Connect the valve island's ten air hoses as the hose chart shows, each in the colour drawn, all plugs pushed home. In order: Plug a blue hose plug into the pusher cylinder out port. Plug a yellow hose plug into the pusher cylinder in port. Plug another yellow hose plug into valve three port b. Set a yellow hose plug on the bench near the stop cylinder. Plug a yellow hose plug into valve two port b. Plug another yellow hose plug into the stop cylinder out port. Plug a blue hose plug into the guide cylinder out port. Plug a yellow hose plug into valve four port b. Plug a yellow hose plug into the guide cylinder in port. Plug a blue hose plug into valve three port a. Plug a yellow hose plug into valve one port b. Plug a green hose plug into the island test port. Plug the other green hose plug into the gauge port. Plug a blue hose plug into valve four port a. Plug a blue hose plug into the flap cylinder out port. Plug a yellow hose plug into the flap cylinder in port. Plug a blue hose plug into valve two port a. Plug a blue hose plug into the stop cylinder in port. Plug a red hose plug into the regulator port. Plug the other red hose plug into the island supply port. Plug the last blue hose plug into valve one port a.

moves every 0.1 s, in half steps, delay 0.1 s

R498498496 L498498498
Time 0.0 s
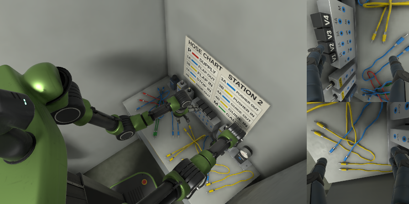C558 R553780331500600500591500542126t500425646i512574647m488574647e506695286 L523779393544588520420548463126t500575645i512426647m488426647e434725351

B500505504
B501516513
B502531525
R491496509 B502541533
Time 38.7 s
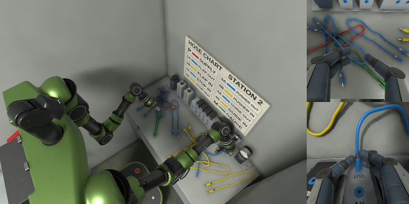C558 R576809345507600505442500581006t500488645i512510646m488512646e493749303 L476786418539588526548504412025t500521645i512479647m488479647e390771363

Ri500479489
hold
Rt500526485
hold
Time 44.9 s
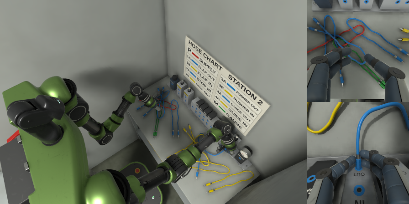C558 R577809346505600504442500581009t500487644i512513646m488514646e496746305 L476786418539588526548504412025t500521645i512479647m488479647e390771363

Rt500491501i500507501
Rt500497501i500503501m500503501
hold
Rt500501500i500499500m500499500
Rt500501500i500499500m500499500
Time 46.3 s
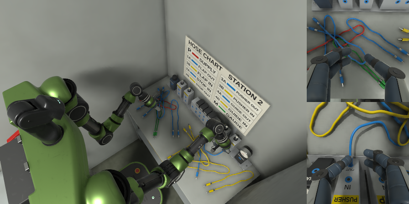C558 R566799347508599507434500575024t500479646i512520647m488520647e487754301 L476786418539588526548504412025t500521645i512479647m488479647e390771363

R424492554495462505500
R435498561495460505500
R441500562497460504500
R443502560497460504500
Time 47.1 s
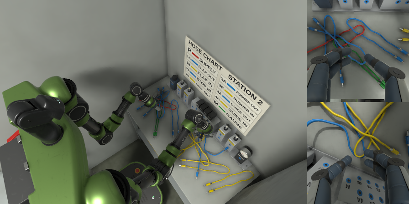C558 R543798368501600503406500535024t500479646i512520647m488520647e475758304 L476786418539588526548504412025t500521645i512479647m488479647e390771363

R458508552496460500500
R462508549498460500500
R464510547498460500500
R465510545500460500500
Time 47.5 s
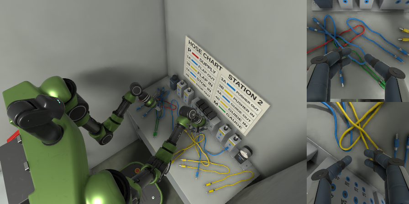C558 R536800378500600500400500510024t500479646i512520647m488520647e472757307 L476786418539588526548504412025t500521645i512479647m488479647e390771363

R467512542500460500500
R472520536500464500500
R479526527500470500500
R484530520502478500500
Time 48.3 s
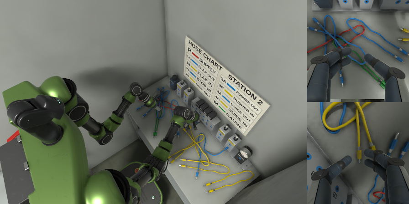C558 R529808388500600500403500477024t500479646i512520647m488520647e470757308 L476786418539588526548504412025t500521645i512479647m488479647e390771363

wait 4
R502498498
hold
hold
R500498496
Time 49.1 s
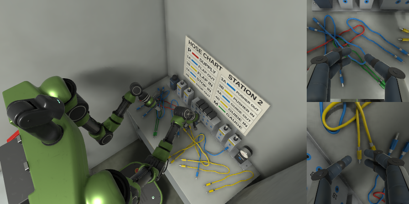C558 R529808388500600500403500477024t500479646i512520647m488520647e470757308 L476786418539588526548504412025t500521645i512479647m488479647e390771363

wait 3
R500496498e502504504 Le504506503
Re502512504 L500496498e507514507
Re503522506 Le511526511
Re505530505 Le514532514
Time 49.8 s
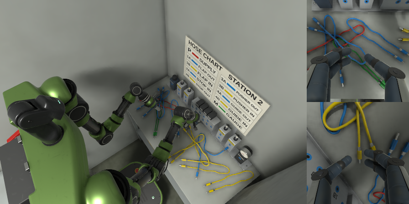C558 R529808388500600500403500477024t500479646i512520647m488520647e470758308 L476786418539588526548504412025t500521645i512479647m488479647e390772363

Re505536507 Le516538516
Re505536507 Le516540518
R498498498e505534507 L498498498e516538516
Re505528507 Le514532514
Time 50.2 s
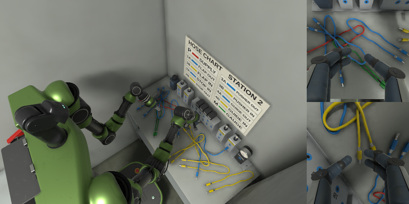C558 R529808388500600500403500477024t500479646i512520647m488520647e470765309 L476786418540588526548504412025t500521645i512479647m488479647e393778366

R498500498 L498500498
Re505510505 Le507512507
R500498498
hold
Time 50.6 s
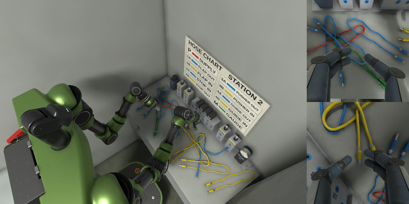C558 R529808388500600500403500477024t500479646i512520647m488520647e470769309 L476786418539588526548504412025t500521645i512479647m488479647e394782367

hold
hold
R498506498502500502500
R498512498504502501500
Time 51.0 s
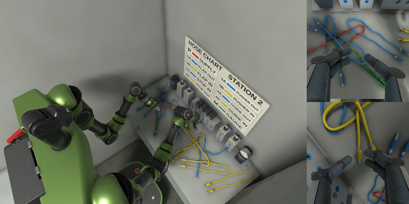C558 R529808388500600500403500477024t500479646i512520647m488520647e470769310 L476786418539588526548504412025t500521645i512479647m488479647e395783368

R498520496508504501500
R496524497508504503500
R496528497508504503500
R498530496
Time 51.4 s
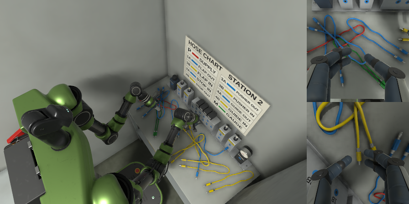C558 R529811388498600504402499479024t500479646i512520647m488520647e470770308 L476786418539588526548504412025t500521645i512479647m488479647e395783367

R498528496
R500522496
R498516496
R498512498
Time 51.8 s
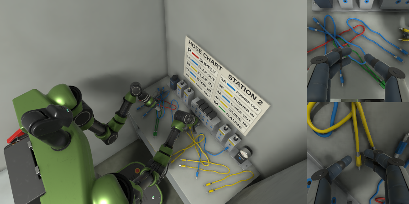C558 R529816388498600506402499479024t500479646i512520647m488520647e469771306 L476786418539588526548504412025t500521645i512479647m488479647e395783367

hold
hold
hold
Rt500506500i500495500m500494500
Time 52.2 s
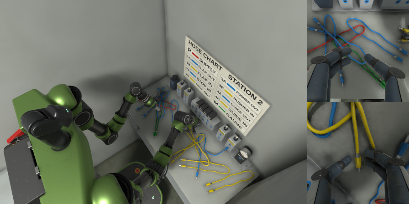C558 R528817388498600506402499479024t500479646i512520647m488520647e469771306 L476786418539588526548504412025t500521645i512479647m488479647e395783367

hold
Rt500506500i500495500 L500498498
Rt500506500i500495500m500494500
Rt500506500i500495500m500494500
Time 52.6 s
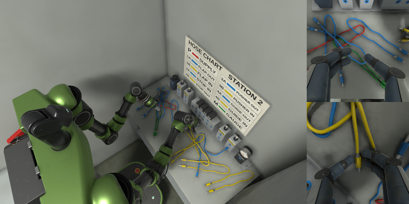C558 R528817388498600506402499479014t500485646i512516647m488515647e469771306 L476786418539588526548504412025t500521645i512479647m488479647e395783367

Rt500506500i500495500m500494500
Rt500501499i500495500m500499499
Rt500500499i500498500
Rt500514494i500491496m500488495
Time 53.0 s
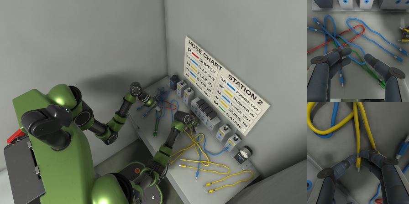C558 R528817388498600506402499479008t500487646i512512647m488513647e469771306 L476786418539588526548504412025t500521645i512479647m488479647e395783368

Rt500524488i500484492m500480492
Rt500530482i500478489m500475488
hold
Rt500528484
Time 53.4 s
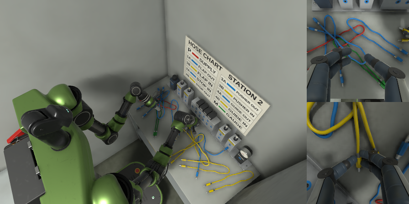C558 R528817388498600506402499479003t500491644i512511646m488512647e469771306 L476786418539588526548504412025t500521645i512479647m488479647e395783368

R500496496t500524486i500480490m500477489
R500488496t500520490i500483492m500480491
R500476498500502500500t500516493i500486494m500483493
R500468498500506500500t500509497i500492497m500489496
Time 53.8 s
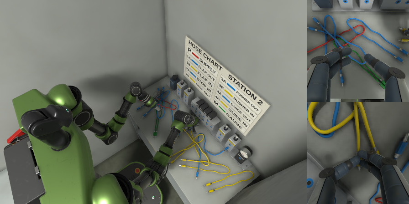C558 R528815388498600506402500479000t500500640i512505644m488506645e469771306 L476786418539588526548504412025t500521645i512479647m488479647e395783368

R502464500500516502500t500503499
R504466501500528504500t500505498m500493497
R506476499499536506500t500507497i500493497m500491496
R506486499499540506500i500492497
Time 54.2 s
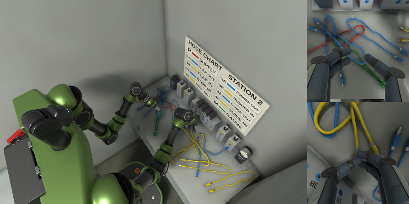C558 R529810388497600507400498491000t500500641i512505645m488505645e470770308 L476786418539588526548504412025t500521645i512479647m488479647e395783368

R508490499501540506500t500508496i500491496m500490495
R506492499501540508500t500509496i500490496m500489495
R508492499501540508500t500510495i500490495
R508492501501540508500t500510494i500489495m500488494
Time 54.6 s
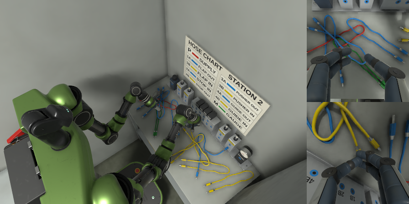C558 R530809388494599508402493519000t500501641i512505645m488504645e473766313 L476786418539588526548504412025t500521645i512479647m488479647e395783368

R508494501503540506500t500511494m500487494
R508494499503540506500t500512493i500488494m500486493
R510496499503540508500i500487494
R512498499503540508500t500513492i500487493m500486492
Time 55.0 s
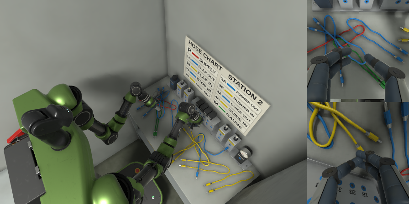C558 R532808389493599511409489540000t500501641i512504645m488503645e475764316 L476786418539588526548504412025t500521645i512479647m488479647e395783367

R514498500505540507500i500486493m500485492
R516498502505540507500t500514492
R518500502507540507500t500515491i500486493m500484492
R521498503507540507500i500485492m500484491
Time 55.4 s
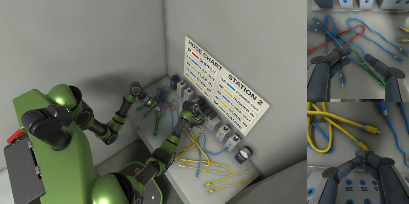C558 R535808389491598516423483561000t500502641i512504644m488503645e479760318 L476786418539588526548504412025t500521645i512479647m488479647e395783367

R521498503507536507500t500516490m500483491
R521498503507532505500t500516489i500484491
R516500502504524503500t500517489i500483491m500482490
R512498502504518503500
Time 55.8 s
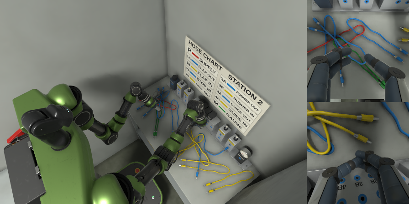C558 R539808390492597522439478576000t500502640i512503644m488502645e483757320 L476786418539588526548504412025t500521645i512479647m488479647e395783367

R508498501502512502500
hold
hold
hold
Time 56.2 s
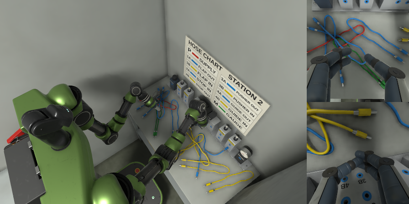C558 R540808391492597524445476580000t500502640i512503644m488502645e485755321 L476786418539588526548504412025t500521645i512479647m488479647e395783367

R496496497500494500500i500485492
R493496495498486498500t500509495i500490495m500490494
R489496493496476497500t500493502i500503500m500503500
R485496494493468495500t500487505i500507502m500508502
R483496492493462493500t500481505i500513502m500513502
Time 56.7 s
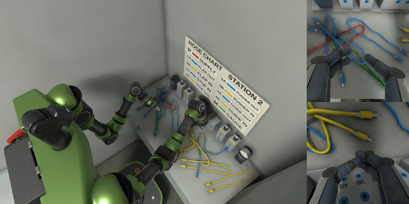C558 R539808391491597522439478576000t500501641i512504645m488503645e484756321 L476786418539588526548504412025t500521645i512479647m488479647e395783367

R481496494493460493500t500488504i500507502m500507501
R481496492495460493500t500488502i500510501m500510501
R481496492495462493500t500496500i500504500m500504500
R483496492495462493500t500494500i500506500m500507500
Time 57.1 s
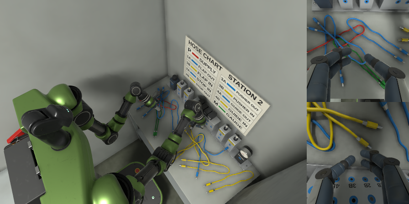C558 R536807390491598515419484557014t500484646i512515647m488515647e479760318 L476786418539588526548504412025t500521645i512479647m488479647e395783367

R483498494495460493500m500504500
R485498496497460492500t500497500
R485500496497460492500
R487500496499462492500
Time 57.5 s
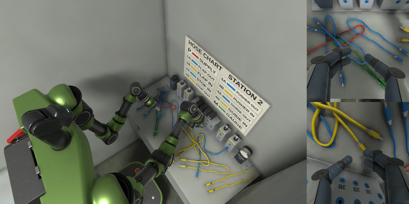C558 R533807389492599510408489539023t500480645i512519647m488519647e477762317 L476786418539588526548504412025t500521645i512479647m488479647e395783367

R487500496499462492500
R487502496499462492500
R487502496499460492500
R487504496499460494500
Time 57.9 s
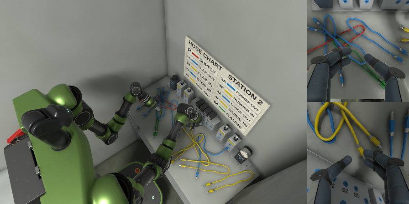C558 R531807388495600507401494515024t500479646i512520647m488520647e473766313 L476786418539588526548504412025t500521645i512479647m488479647e395783367

R487502496501462494500
R490502497501466494500
R492502497501470496500
R496502499500478496500
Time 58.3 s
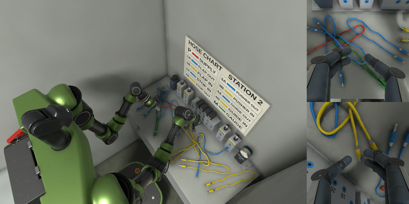C558 R529808388497600506400498491024t500479646i512520647m488520647e470769309 L476786418539588526548504412025t500521645i512479647m488479647e395783368

R496502499500484498500
hold
hold
hold
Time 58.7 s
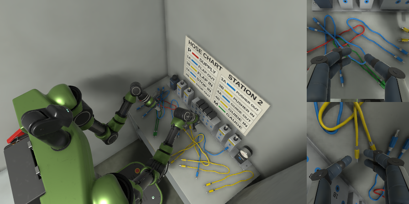C558 R528809388498600506402500480024t500479646i512520647m488520647e470770308 L476786418539588526548504412025t500521645i512479647m488479647e395783368

R502506498500504500500
R502514498498508498500
R502524498496512499500
R502532498494512499500
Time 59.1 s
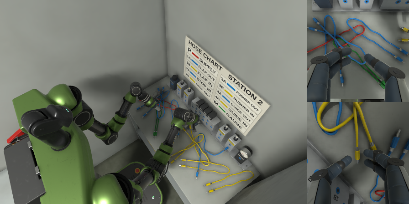C558 R529810388499600505402500483024t500479646i512520647m488520647e470770308 L476786418539588526548504412025t500521645i512479647m488479647e395783368

R500534498
R500530498
R498522498500502500500
R500514498
